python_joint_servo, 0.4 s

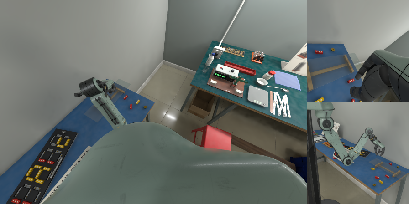R joints -25 21 128 -22 -115 19, 560 162 224, 0 0 -100, 99 -17 0, 11, tips 20 34 149, 21 78 150, 8 52 90, -13 48 79. Torso joints 635. Base. Camera 96 -18 799, 50 -14 -86, -26 -96 0
arm.servo_j([-0.433, 0.363, 2.231, -0.389, -2.008, 0.330])
arm.gripper.move(0.011)
arm.move_thumb(0.020, 0.034, 0.149)
arm.move_index(0.021, 0.078, 0.150)
arm.move_middle(0.008, 0.052, 0.090)
arm.move_ring(-0.013, 0.048, 0.079)
torso.move(0.635)
base.move(0.000, 0.000, 0.000)

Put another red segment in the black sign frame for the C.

arm.servo_j([-0.434, 0.363, 2.233, -0.390, -2.008, 0.330])
arm.move_index(0.020, 0.077, 0.150)
arm.move_middle(0.008, 0.052, 0.089)
arm.move_ring(-0.013, 0.049, 0.079)
base.move(0.007, 0.001, 0.212)
